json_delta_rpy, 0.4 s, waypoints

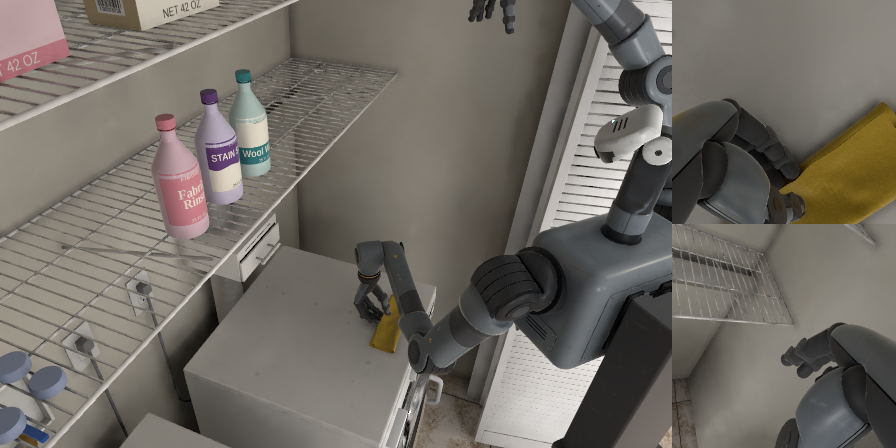R 511 2 1692, 0 0 -100, 100 0 0, 96, tips 17 -13 122, 29 106 124, 6 107 125, -18 107 121. L 491 231 882, -51 -43 -74, -52 -53 67, 14, tips 17 -31 124, 25 -62 125, 6 -63 125, -14 -61 121. Camera -410 765 1955, 75 -32 -58, -38 -92 1

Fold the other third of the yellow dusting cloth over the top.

{"right": {"position": {"x": 0.1, "y": 0.0, "z": 0.0}}, "left": {"position": {"x": 3.3, "y": 3.6, "z": 6.3}, "grip": 0.32, "thumb": {"thumb_x": 0.1, "thumb_y": 10.4, "thumb_z": 0.0}, "index": {"index_x": 1.1, "index_y": -10.8, "index_z": -0.6}, "middle": {"middle_x": 0.0, "middle_y": -9.8, "middle_z": -0.6}, "ring": {"ring_x": -1.2, "ring_y": -11.1, "ring_z": 0.0}}}
